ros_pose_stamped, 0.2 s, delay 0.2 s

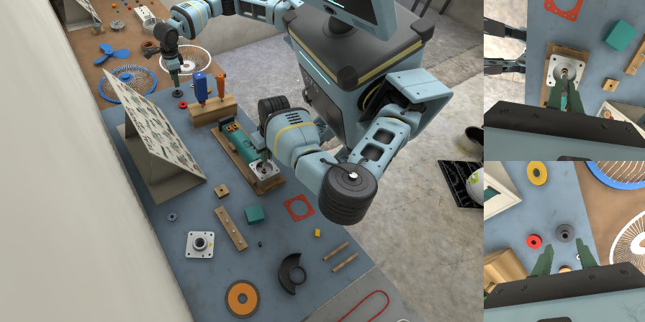R 516 -436 77, 0 0 -100, 0 -100 0, 44. L 350 110 125, 0 0 -100, 99 16 0, 11. Base. Camera 660 586 861, -25 -54 -81, -92 39 3
right_pose: {position: {x: 0.5158, y: -0.4359, z: 0.0773}, orientation: {x: -1.000, y: 0.000, z: 0.001, w: 0.001}}
right_gripper: {position: 0.0440}
left_pose: {position: {x: 0.3504, y: 0.1096, z: 0.1249}, orientation: {x: -0.650, y: -0.760, z: 0.001, w: 0.001}}
left_gripper: {position: 0.0109}
base: {forward: 0.0000, left: 0.0000, turn_left: 0.000}

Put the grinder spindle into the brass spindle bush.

right_pose: {position: {x: 0.5157, y: -0.4359, z: 0.0772}, orientation: {x: -1.000, y: 0.000, z: 0.000, w: 0.001}}
right_gripper: {position: 0.0540}
left_pose: {position: {x: 0.3514, y: 0.1097, z: 0.1166}, orientation: {x: -0.650, y: -0.760, z: 0.001, w: 0.001}}
left_gripper: {position: 0.0000}
